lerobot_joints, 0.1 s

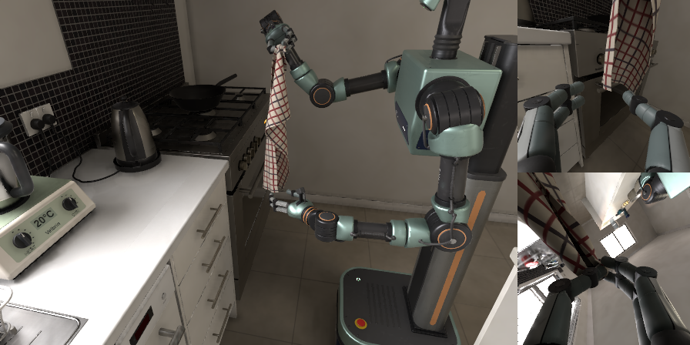R joints 68 -1 79 99 -111 -91, 502 -18 1296, -33 92 -21, -83 -18 52, 0, tips 0 -3 141, 12 4 144, -12 4 144. L joints -16 2 104 88 -45 1, 488 81 813, 69 -72 -8, -72 -69 0, 55, tips 0 37 146, 12 -36 147, -12 -36 147. Torso joints 643. Camera 345 1008 1432, 20 -85 -49, -97 -22 -2
{"right_j1.pos": 67.8, "right_j2.pos": -0.6, "right_j3.pos": 78.7, "right_j4.pos": 99.5, "right_j5.pos": -110.9, "right_j6.pos": -91.4, "right_grip.pos": 0, "right_thumb_x.pos": 0.0, "right_thumb_y.pos": -3.1, "right_thumb_z.pos": 140.9, "right_index_x.pos": 11.5, "right_index_y.pos": 4.1, "right_index_z.pos": 143.9, "right_middle_x.pos": -11.5, "right_middle_y.pos": 4.4, "right_middle_z.pos": 144.1, "left_j1.pos": -16.1, "left_j2.pos": 2.4, "left_j3.pos": 103.7, "left_j4.pos": 88.1, "left_j5.pos": -45.4, "left_j6.pos": 1.2, "left_grip.pos": 44, "left_thumb_x.pos": 0.0, "left_thumb_y.pos": 36.7, "left_thumb_z.pos": 145.6, "left_index_x.pos": 11.5, "left_index_y.pos": -35.7, "left_index_z.pos": 146.6, "left_middle_x.pos": -11.5, "left_middle_y.pos": -35.7, "left_middle_z.pos": 146.6, "t1.pos": 643.4}

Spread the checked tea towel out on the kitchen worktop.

{"right_j1.pos": 67.9, "right_j2.pos": -0.6, "right_j3.pos": 78.6, "right_j4.pos": 99.5, "right_j5.pos": -110.9, "right_j6.pos": -91.5, "right_grip.pos": 0, "right_thumb_x.pos": 0.0, "right_thumb_y.pos": 16.7, "right_thumb_z.pos": 128.0, "right_index_x.pos": 11.5, "right_index_y.pos": -13.1, "right_index_z.pos": 134.0, "right_middle_x.pos": -11.5, "right_middle_y.pos": -13.7, "right_middle_z.pos": 134.1, "left_j1.pos": -16.1, "left_j2.pos": 2.4, "left_j3.pos": 103.7, "left_j4.pos": 88.1, "left_j5.pos": -45.4, "left_j6.pos": 1.1, "left_grip.pos": 44, "left_thumb_x.pos": 0.0, "left_thumb_y.pos": 36.5, "left_thumb_z.pos": 145.6, "left_index_x.pos": 11.5, "left_index_y.pos": -36.2, "left_index_z.pos": 146.6, "left_middle_x.pos": -11.5, "left_middle_y.pos": -36.2, "left_middle_z.pos": 146.6, "t1.pos": 643.4}
